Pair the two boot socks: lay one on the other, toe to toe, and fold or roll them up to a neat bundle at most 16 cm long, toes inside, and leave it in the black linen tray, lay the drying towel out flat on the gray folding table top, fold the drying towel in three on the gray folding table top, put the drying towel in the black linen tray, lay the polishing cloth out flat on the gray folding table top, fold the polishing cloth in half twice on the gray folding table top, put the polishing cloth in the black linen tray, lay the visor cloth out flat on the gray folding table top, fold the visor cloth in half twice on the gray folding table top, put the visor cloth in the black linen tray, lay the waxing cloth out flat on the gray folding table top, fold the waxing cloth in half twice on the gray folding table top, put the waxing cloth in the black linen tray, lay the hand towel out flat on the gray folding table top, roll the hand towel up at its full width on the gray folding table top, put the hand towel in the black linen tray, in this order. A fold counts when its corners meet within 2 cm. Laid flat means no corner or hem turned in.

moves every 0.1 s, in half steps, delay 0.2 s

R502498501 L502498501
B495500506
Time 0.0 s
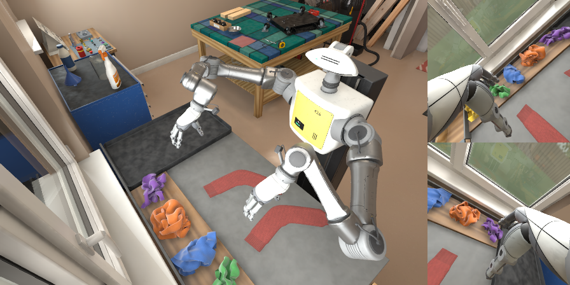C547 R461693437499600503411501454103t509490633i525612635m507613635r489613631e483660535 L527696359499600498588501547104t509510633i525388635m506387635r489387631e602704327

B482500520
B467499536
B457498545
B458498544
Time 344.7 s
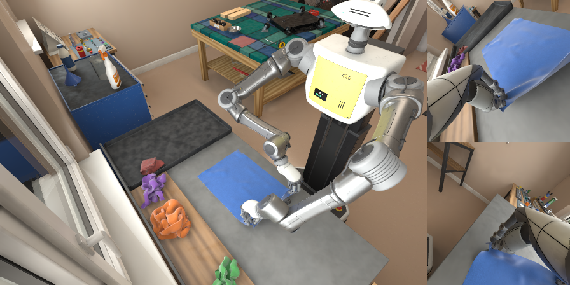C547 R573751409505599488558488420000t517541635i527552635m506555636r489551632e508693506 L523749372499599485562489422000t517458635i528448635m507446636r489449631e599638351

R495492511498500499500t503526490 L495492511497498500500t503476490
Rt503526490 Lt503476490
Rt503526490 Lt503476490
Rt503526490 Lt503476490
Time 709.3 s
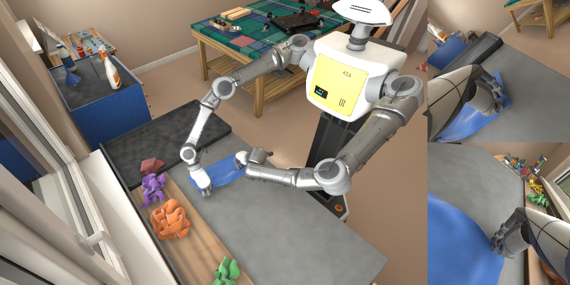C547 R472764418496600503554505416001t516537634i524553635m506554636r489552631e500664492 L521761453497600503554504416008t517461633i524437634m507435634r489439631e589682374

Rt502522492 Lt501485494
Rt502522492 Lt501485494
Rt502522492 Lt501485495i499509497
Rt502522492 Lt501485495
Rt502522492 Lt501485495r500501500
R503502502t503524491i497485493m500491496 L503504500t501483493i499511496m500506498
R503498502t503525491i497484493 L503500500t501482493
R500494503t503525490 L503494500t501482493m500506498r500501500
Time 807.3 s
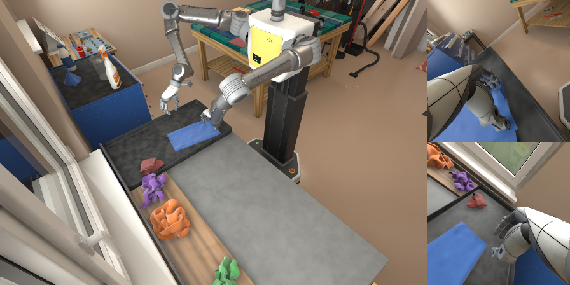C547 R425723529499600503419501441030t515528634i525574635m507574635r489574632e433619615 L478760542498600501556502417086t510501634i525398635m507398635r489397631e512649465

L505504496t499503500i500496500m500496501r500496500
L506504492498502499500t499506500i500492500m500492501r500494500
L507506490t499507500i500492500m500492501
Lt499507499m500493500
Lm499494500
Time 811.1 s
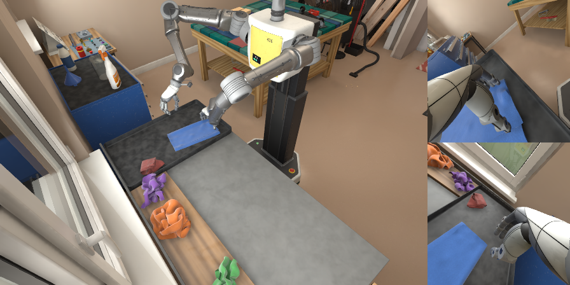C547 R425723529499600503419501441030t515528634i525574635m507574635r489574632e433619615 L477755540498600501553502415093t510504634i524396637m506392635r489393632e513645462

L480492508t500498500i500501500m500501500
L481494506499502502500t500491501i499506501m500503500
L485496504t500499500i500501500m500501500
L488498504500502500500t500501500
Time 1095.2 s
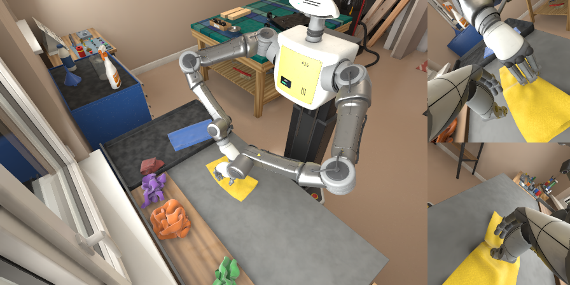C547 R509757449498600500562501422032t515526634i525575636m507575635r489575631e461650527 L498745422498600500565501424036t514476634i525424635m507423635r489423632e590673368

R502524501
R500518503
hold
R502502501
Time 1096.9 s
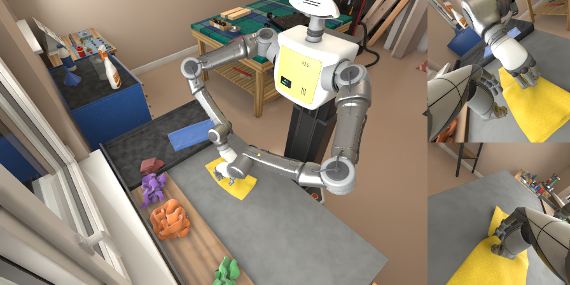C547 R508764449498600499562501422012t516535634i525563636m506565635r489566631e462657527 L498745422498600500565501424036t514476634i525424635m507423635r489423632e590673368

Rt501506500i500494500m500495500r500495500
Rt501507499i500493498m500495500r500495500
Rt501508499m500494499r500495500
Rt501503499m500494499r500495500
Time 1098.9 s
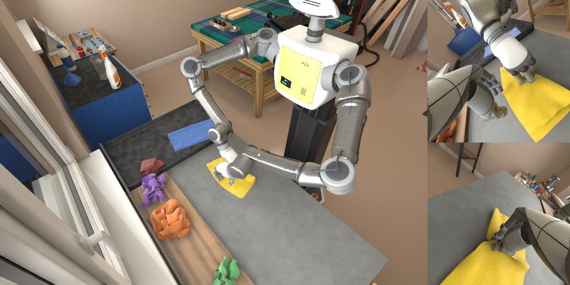C547 R509763449498600499562501422000t516539636i525553635m507556636r489552632e462656527 L498745422498600500565501424036t514476634i525424635m507423635r489423632e590673368

R504470501500498500500t503527490
R504470501t503527490
R504470501t503527490
R504474501t503527490
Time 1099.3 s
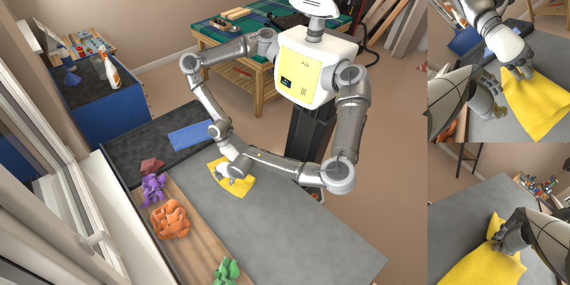C547 R509756449497600499563501422000t516539636i525553635m507556636r489552632e461651527 L498745422498600500565501424036t514476634i525424635m507423635r489423632e590673368

R503480500500498500500t503527490
Rt503527490
R502496501t503527490
Rt503527490
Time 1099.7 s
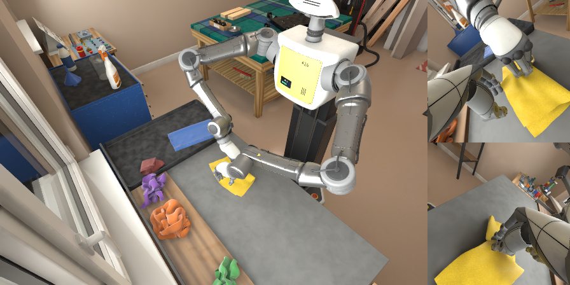C547 R509752448497600499563501423000t516539636i525553635m507556636r489552632e461646527 L498745422498600500565501424036t514476634i525424635m507423635r489423632e590673368

Rt503527490
Rt503527490
Rt503527490
Rt503527490 Lt500501500i500498500m500499500r500498500
R503496502499500502500t503527490 L498496503501500498500t499505500i500495500m500495500r500495500
R503494502498500503500t503527490 L494492505504500498500t499508500i500492500m500492500r500492500
R503490502495500504500t503527490 L488488506505500496500t499508500i500492500m500492500r500492500
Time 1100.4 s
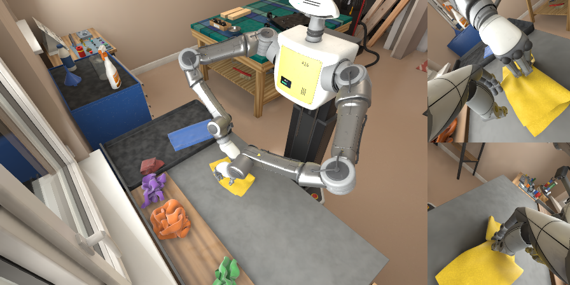C547 R509752448497600499563501423000t516539636i525553635m507556636r489552632e461646526 L498745422498600500565501424037t514476634i525423635m507422635r489422632e590673368

R502488504495500504500t503527490 L483484507505502493500e470484508
R504488505495500507500t503527490 L480484508505502493500
R505488503495500507500t503527490 L480484508506500492500
R505490503495500507500t503527490 L482484509506500492500
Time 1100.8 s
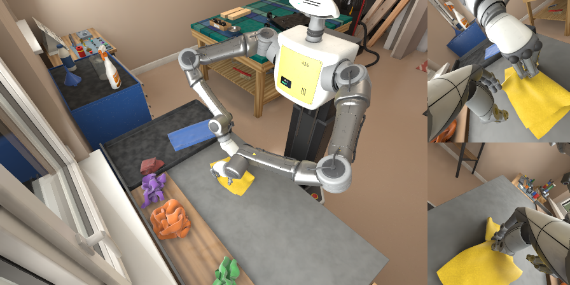C547 R509750449495600496563500423000t516539636i525553635m507556636r489552632e461647530 L495743423502600504564502423054t513484634i525414635m507414635r489413632e586671369

R505490503494500505500t503527490 L480482511505500493500
R505488503494500505500t503527490 L480484508505500493500
R503486502495500507500t503527490 L480484508507500493500
R503488502495500507500t503527490 L481486506507502493500
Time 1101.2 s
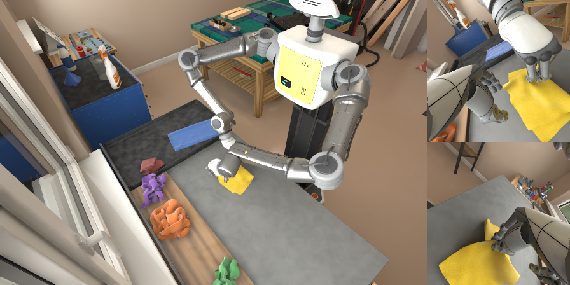C547 R510748449490599492563500423000t516539636i525553635m507556636r489552632e460650534 L490740425507599508564501424054t513484634i525414635m507414635r489413632e580669371

R504488501494500505500t503527490 L481486506505502493500
R504490501495500507500t503527490 L484488509505500493500
R505492503t503527490 L488490506
R503494502499500502500t503527490 L495494504501500498500
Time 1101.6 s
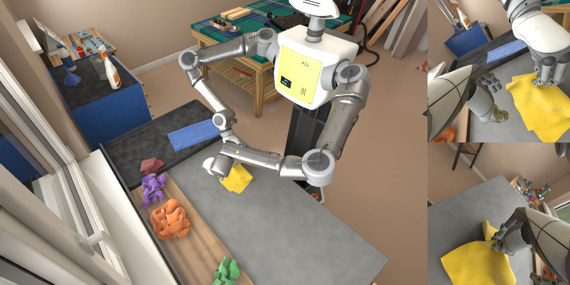C547 R510746449486598489563500423000t516539636i525553635m507556636r489552632e460653537 L486737426513598512564501423054t513484634i525414635m507414635r489413632e575669375

Rt503527490
Rt503527490
Rt503527490
Rt503527490
Rt503527490
Rt503527490 L504498501t501497500i500501500m500502500r500502500
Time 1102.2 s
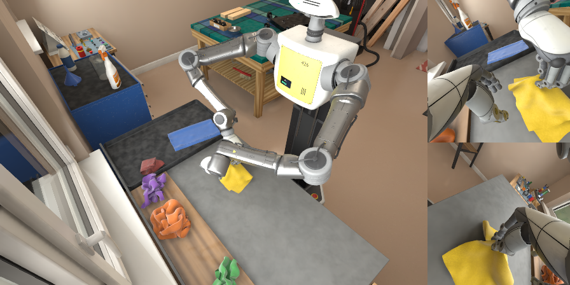C547 R510745449485598488563501423000t516539636i525553635m507556636r489552632e460653538 L485736427514598513564501423054t513484634i525414635m507414635r489413632e573669376

Rt503527490 L512504496503500502500t501493500i500505500m500505500r500505500
Rt503527490 L522512489507500507500t502490500i500508500m500508500r500508500
Rt503527490 L535522481509500511500t502489500i500510500m500510500r500510500
Rt503527490 L542530478512500514500t502489500i500511500m500511500r500511500e554532482
Rt503527490 L541538483514500515500t502490500i500511500m500511500r500511500
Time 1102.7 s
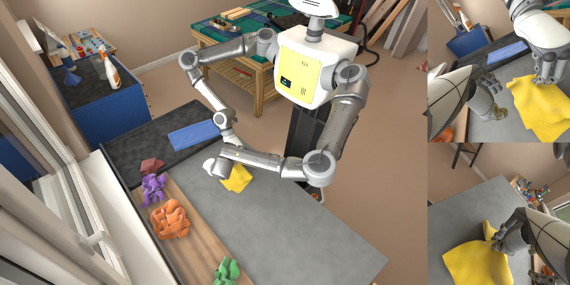C547 R510745449485598488563500423000t516539636i525553635m507556636r489552632e460653538 L487738425511598516564506423041t514477634i525420635m507420635r489419632e576670374

Rt503527490 L540542491516500516500t500498499i500502499m500501499r500506500
Rt503527490 L535544502516498516500t501487496i499508498m499504498r500505500
Rt503527490 L530544509513498516500t500501500i500502500m500503500
Rt503527490 L522546513513498516500t500500501m500503501
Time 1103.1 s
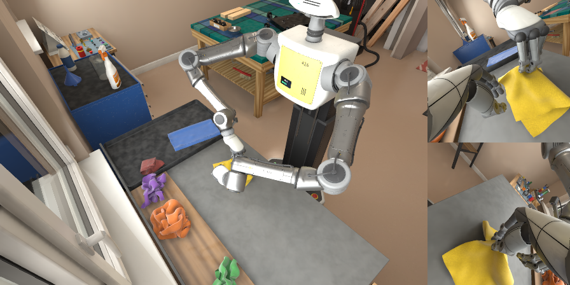C547 R510745449485598488563501423000t516539636i525553635m507556636r489552632e460653538 L496747423500596526562521424022t516467634i525430635m507429635r489431632e588678371

Rt503527490 L519550511513498516500t499503502i501500501m500503501
Rt503527490 L511544508509500511500t501489497i499506498m500502499
Rt503527490 L505532503t500501500i500501500m500501500
Rt503527490 L500516503t500502500
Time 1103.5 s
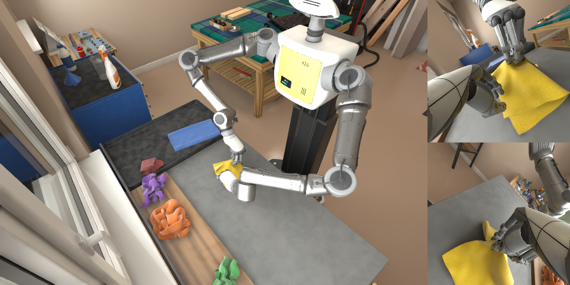C547 R510745449485598488563501423000t516539636i525553635m507556636r489552632e460653538 L500757425488593535560535428016t516465634i525433635m507433635r489433632e598690374

Rt503527490 Lt499505502
Rt503527490
Rt503527490 L502498501
Rt503527490 Lt500501500
Rt503527490
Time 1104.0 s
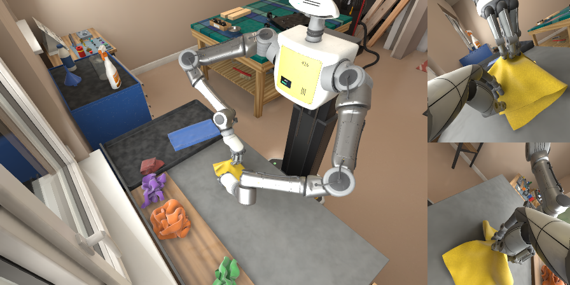C547 R510745449485598488563501423000t516539636i525553635m507556636r489552632e460653538 L500760425488593536559536428014t516464634i525434635m507433635r489433632e598694376

Rt503527490 L502500501
Rt503527490
Rt503527490 L502502501t500502501
Rt503527490
Rt503527490
Rt503527490
Rt503527490 Lt499504501
Rt503527490 L502500504
Rt503527490
Rt503527490 Lt499504501
Rt503527490 L504500501500498500500
Rt503527490 L508500499500496500500
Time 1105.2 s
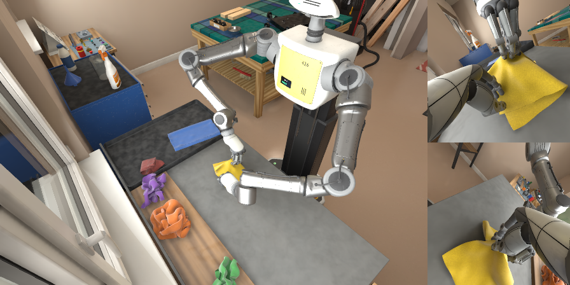C547 R510745449485598488563501423000t516539636i525553635m507556636r489552632e460653538 L500760425488593536559536428014t516464634i525434635m507433635r489433632e598694376

Rt503527490 L512502496500494500500t499504500
Rt503527490 L515500496500492500500
Rt503527490 L515500496500492500500
Rt503527490 L515500496500492500500t499505501
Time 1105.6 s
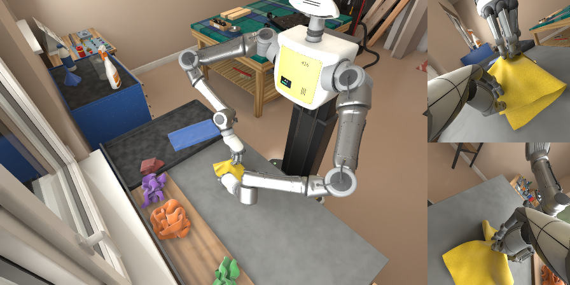C547 R510745449485598488563501423000t516539636i525553635m507556636r489552632e460653538 L501760425487593535561535429014t516464634i525434635m507433635r489433632e600694376

Rt503527490 L517500497500492500500t499503501r500501500
Rt503527490 L518500495500492500500t500497499i500502499m500502499r500504500
Rt503527490 L518502495500492500500t501491498i499504499m500503499r500506500
Rt503527490 L517500497502492501500t501491498i499505499
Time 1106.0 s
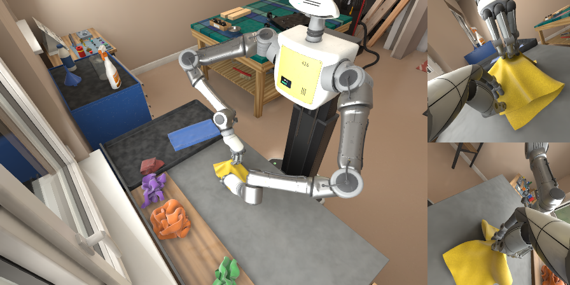C547 R510745449485598488563501423000t516539636i525553635m507556636r489552632e460653538 L503760423485593534565535433016t516466634i525434635m507433635r489433632e605693374

Rt503527490 L515498496502492501500t500493498
Rt503527490 L513498495500492500500t499506502i501497501m500498501r500495500
Rt503527490 L515500496500492500500
Rt503527490 L515500496499492502500i501496501
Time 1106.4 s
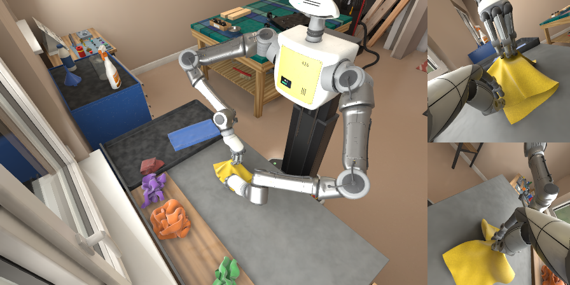C547 R510745449485598488563501423000t516539636i525553635m507556636r489552632e460653538 L507760422483592534569536437003t518457632i524439634m507436634r489439632e609693373

Rt503527490 L514502498499494502500
Rt503527490 L511502498500496500500t499504501
Rt503527490 Lt499505501
Rt503527490 Lt499506501
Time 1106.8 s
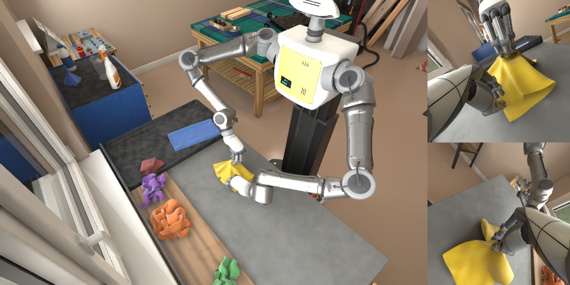C547 R510745449485598488563501423000t516539636i525553635m507556636r489552632e460653538 L509761421480593532572536441011t517461634i525434635m507434635r489433632e613692371

Rt503527490 Lt499507501
Rt503527490 Lt499508501
Rt503527490
Rt503527490 L504494501t499508502
Rt503527490 L507486500498498499500
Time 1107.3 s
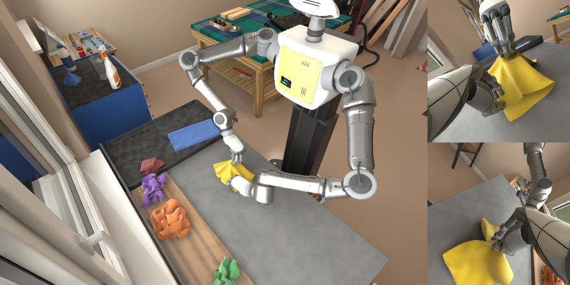C547 R510745449485598488563501423000t516539636i525553635m507556636r489552632e460653538 L510761421480592532573536442012t516462633i525434635m507434635r489433632e614692371

Rt503527490 L509486497497492500500t499506501
Rt503527490 L514486498497486500500t500501500
R503498502t503527490 L522492496496480502500t501497499
Rt503527490 L528496495497474505500t501495499
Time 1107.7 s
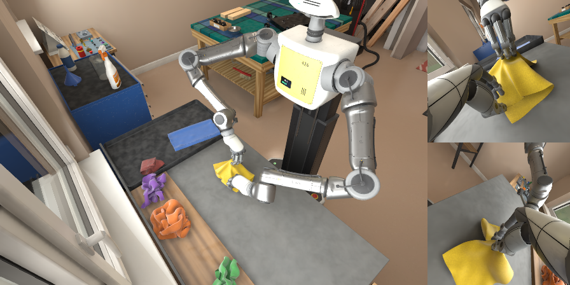C547 R510745449485598488563501423000t516539636i525553635m507556636r489552632e460653538 L511759420480593531574535443019t515470635i525434635m507434635r489433632e616690370

Rt503527490 L531500497497470505500
Rt503527490 L528500495495468504500
Rt503527490 L521504495495470504500t500499500
Rt503527490 L511508498496476502500
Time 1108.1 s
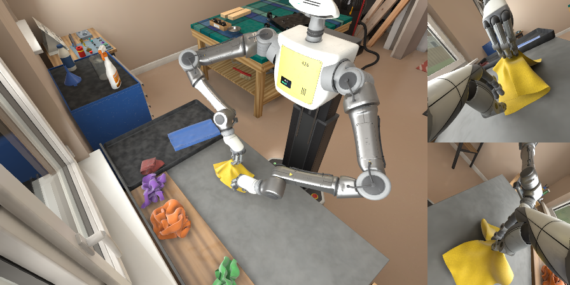C547 R510745449485598488563501423000t516539636i525553635m507556636r489552632e460653538 L516758419473593525583535456016t516466634i525434635m507434635r489433632e629695373

Rt503527490 L504514501498486503500
Rt503527490 L502518501499494502500
Rt503527490 L502512501
Rt503527490
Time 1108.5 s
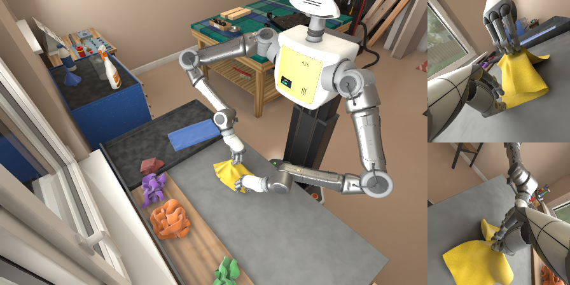C547 R510745449485598488563501422000t516539636i525553635m507556636r489552632e460653538 L518759418468593518588536470015t516465634i525434635m507434635r489433632e639708384

Rt503527490 L502504501
Rt503527490
Rt503527490 Lt499503501
Rt503527490
Rt503527490 L502502501t499504501
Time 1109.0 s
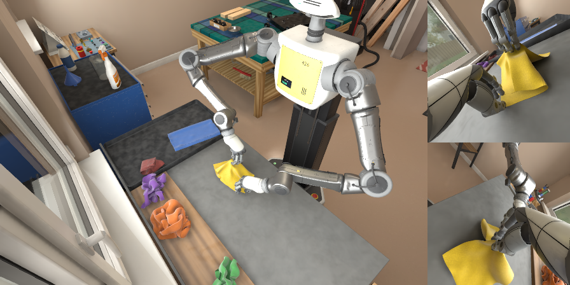C547 R510745449485598488563501423000t516539636i525553635m507556636r489552632e460653538 L518761418468593517589536470013t516463634i525434635m507434635r489433632e640709385

Rt503527490
Rt503527490 L502502501
Rt503527490 Lt499505501
Rt503527490
Rt503527490 Lt499505502
Rt503527490 L502502501
Rt503527490 Lt499505502
Rt503527490 L499502502t499506501
Rt503527490 L496502502500502500500
Rt503527490 L493502503500504500500
Rt503527490 L491502503500506500500
Rt503527490 L488504504498508499500
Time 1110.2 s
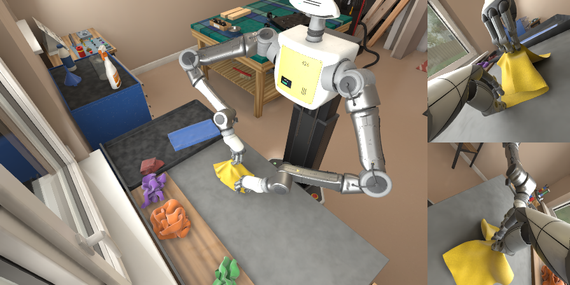C547 R510745449485598488563501423000t516539636i525553635m507556636r489552632e460653538 L518760418468593518588536470015t516465635i525434635m507434635r489433632e639709385

Rt503527490 L488502504498508499500
Rt503527490 L488502504500508500500t500502500
Rt503527490 L488502504502506501500
Rt503527490 L488502504500506500500t500501500
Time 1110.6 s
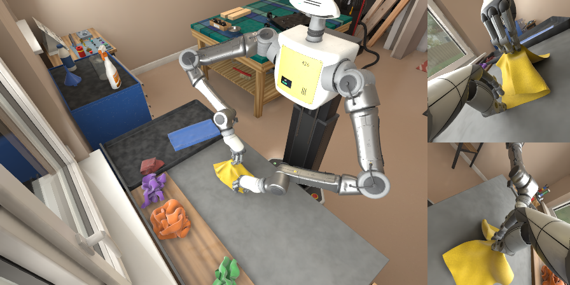C547 R510745449485598488563501423000t516539636i525553635m507556636r489552632e460653538 L515760418469593518587535465017t516467635i525434635m507434635r489433632e635706382

Rt503527490 L489500505500508500500
Rt503527490 L491500503t500500499
Rt503527490 L492500504500504500500t500499500
Rt503527490
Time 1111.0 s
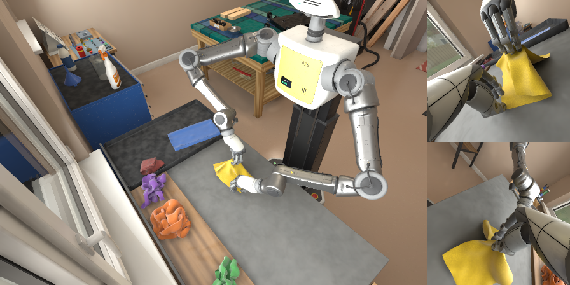C547 R510745449485598488563501423000t516539636i525553635m507556636r489552632e460653538 L513760419470593520585536461017t516467635i525434635m507434635r489433632e630703379

Rt503527490
Rt503527490
Rt503527490
Rt503527490 L502498501t500501500i500498500m500498500r500498500
Rt503527490 L505490496t499505500i500495500m500495500r500495500
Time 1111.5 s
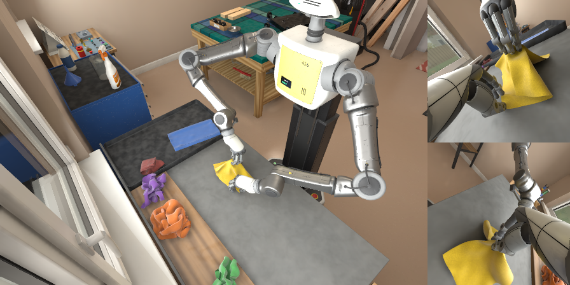C547 R510745449485598488563501423000t516539636i525553635m507556636r489552632e460653538 L512760419471593521584535460015t516466634i525434635m507434635r489433632e628702378

Rt503527490 L507480493t498510500i500492500m500492500r500492500
R502500501501500498500t503527490 L503472492500506497500t498510500i500490500m500490500r500490500
R502500501502500497500t503527490 L495468494499514492500t498510499i500489500m500489500r500489500
R500504500503500495500t503527490 L480468491499520487500t499509499i500488500m500489500r500489500
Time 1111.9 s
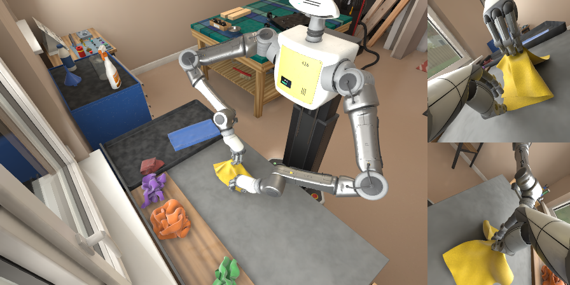C547 R510745449485598488563501423000t516539636i525553635m507556636r489552632e460653538 L513758418471593521584535460028t515472635i525428635m507428635r489427632e629701377

R497508500506500492500t503527490 L463470486499524484500t499508500i500491500m500491500r500491499
R500510500507500490500t503527490 L453470484498524482500t499505500
R498510499507500493500t503527490 L449468486498526482500r500498500
R500510500507500493500t503527490 L453468494498524482500
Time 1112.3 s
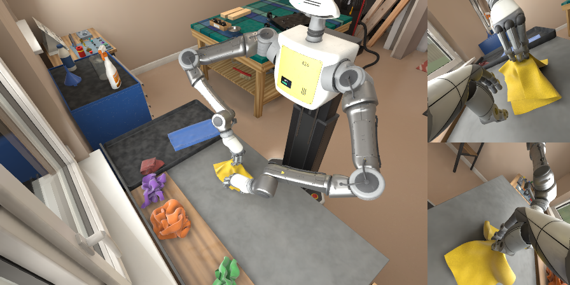C547 R510746449489599492563500423000t516539636i525553635m507556636r489552632e460651536 L507752415483596523580528447052t513483634i525415635m507415635r489414631e616685367

R501508498506500492500t503527490 L456468504499522484500
R502510501506500492500t503527490 L460472509496518485500
R500510500507500493500t503527490 L462476513495514487500
R500512500507500493500t503527490 L462478520494512488500
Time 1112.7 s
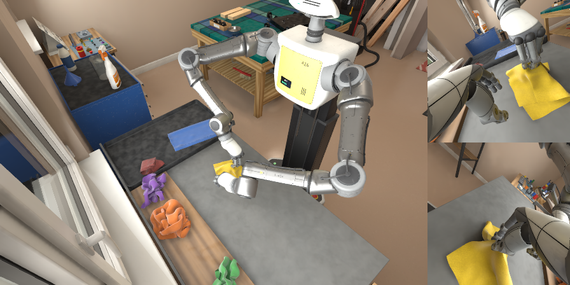C547 R510749448495600497563500423000t516539636i525553635m507556636r489552632e460647531 L498746414498597524573518434054t513484634i525414635m507414635r489413632e597676367

R501512498506500492500t503527490 L460478523494510488500
R500512500507500490500t503527490 L461480529494510488500
R501510498508500491500t503527490 L461484531494512488500e426482536
R500508497506502495500t503527490 L469486527494510491500
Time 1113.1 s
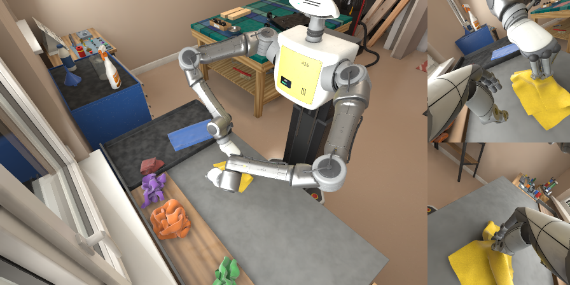C547 R510752448501600501563500423000t516539636i525553635m507556636r489552632e461643524 L489742417509597520568509427054t513484634i525414635m507414635r489413632e583673371

R501506498503500495500t503527490 L478488521495506494500
R503502500501500498500t503527490 L489492512
Rt503527490
Rt503527490
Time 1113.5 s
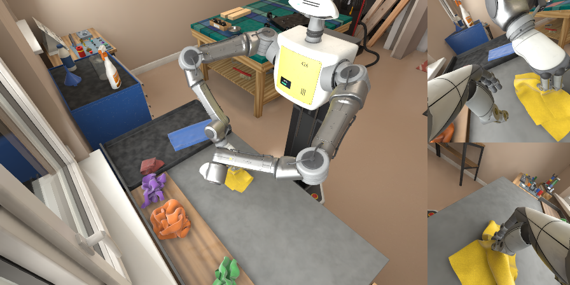C547 R510753448506600505564500423000t516539636i525553635m507556636r489552631e464638515 L483740423517597516564502423054t513484634i525414635m507414635r489413632e571669377

Rt503527490 L502498501
R503502502t503527490
R505516503498500503500t503527490
R504528505494500508500t503527490
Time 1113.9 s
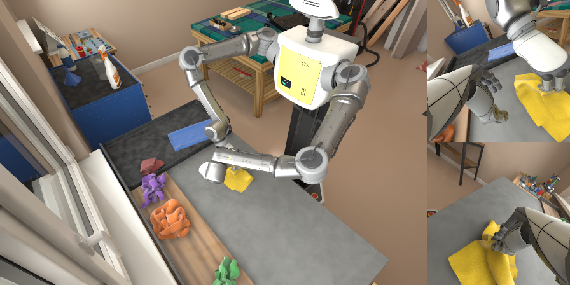C547 R510753448506600505563501422000t516539636i525553635m507556636r489552631e464638515 L483740423517597516564502423054t513484634i525414635m507414635r489413632e570669378

R501524506t503527490
R502510504496500502500t503527490
Rt503527490
Rt503527490
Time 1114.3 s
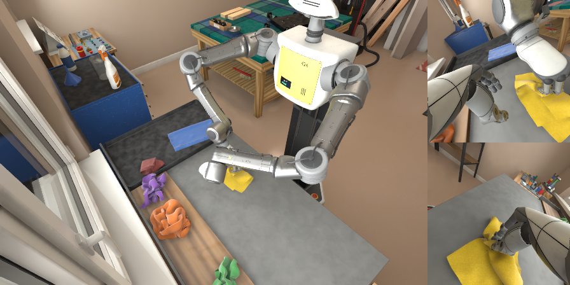C547 R510758448502600503563501423000t516539636i525553635m507556636r489552631e463647521 L483740423517597516564502423054t513484634i525414635m507414635r489413632e570669378

R502498501t503527490
Rt503525491i497490496m499494497r500501500
Rt501512495i499501499m500503498r500509501
Rt499495498i501515502m500515500r500517501
Rt498486499i501523501m500515500r500521501
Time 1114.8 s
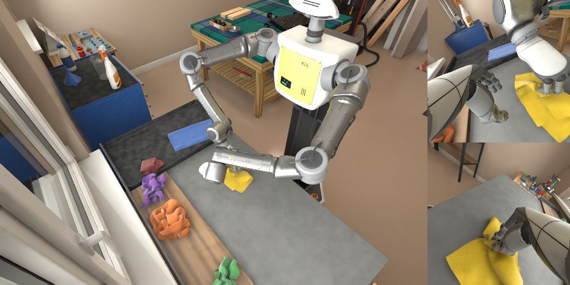C547 R510758448502600502563500422000t516539636i525553635m507556636r489552631e462648522 L483740422517597516564502423054t513484634i525414635m507414635r489413632e570669378

Rt497482499i500522499m500516500r500514499
Rt498489500m500509500r500509499
Ri499504499r500505499
hold
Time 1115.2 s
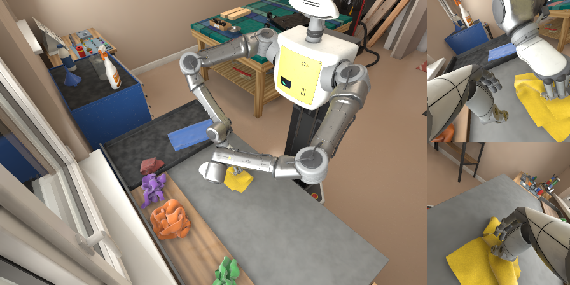C547 R510758448502600502563500422028t515528634i525573636m507572635r489572632e462648522 L483740423517597516564502423054t513484634i525414635m507414635r489413632e570669378

Ri500499500
hold
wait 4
R503480502498500503500 Lt501497500i500503500m500503500r500503500
R503460502497500505500 Lt501493500i500506500m500506500r500507500
